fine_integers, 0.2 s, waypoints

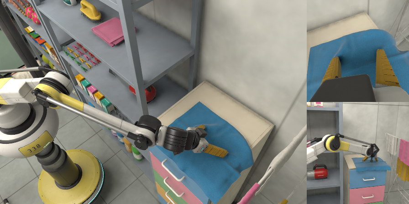R 753 553 1030, 14 69 -71, 98 -19 0, 111. Camera 1016 84 1927, -51 37 -78, 67 74 -8
75284,55343,103025,-19484,-16042,-8081,11095

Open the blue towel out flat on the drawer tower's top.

74268,56153,102825,-19318,-16190,-8012,11071
